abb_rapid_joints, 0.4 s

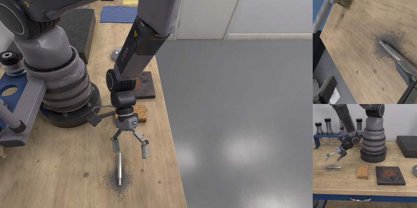R joints 31 60 146 39 -62 -111, 208 -255 986, 6 -69 -72, -75 45 -49, 92. Camera 222 -444 1430, 14 62 -77, 99 -13 7
MoveAbsJ [30.9,60.1,146.4,39.4,-62.5,-110.7], vmax, fine, tool0;
g_MoveTo 92.0;

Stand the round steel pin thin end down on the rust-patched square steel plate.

MoveAbsJ [31.2,70.5,146.2,39.1,-70.5,-140.4], vmax, fine, tool0;
